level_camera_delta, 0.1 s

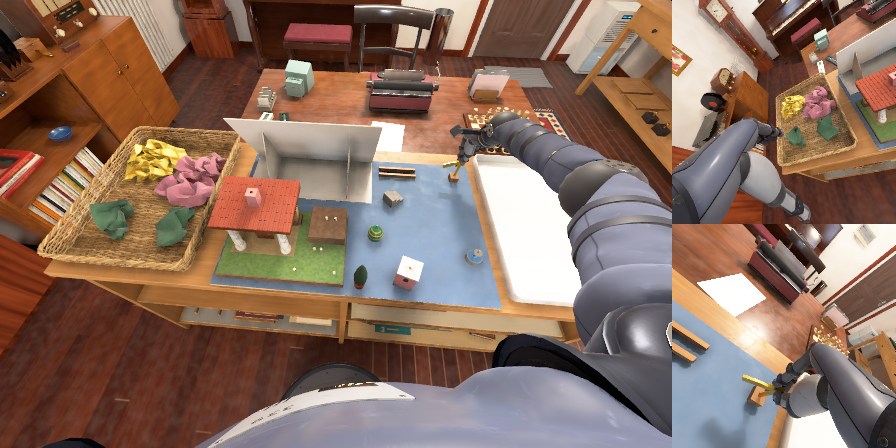R 409 598 654, 5 100 -1, 9 0 100, 1, tips 14 36 125, 23 51 126, 6 54 125, -10 41 57, -21 41 52. L -523 240 177, 0 100 0, 20 0 -98, 96, tips 15 12 123, 21 -106 124, 4 -106 125, -13 -107 122, -28 -104 102. Base. Head -11 56. Camera 704, 0 83 56, 100 0 0

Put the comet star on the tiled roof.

R499488499500500500499t502513496i499496497m501497498r499501499l500500500 L500500499500500500500 B500500500
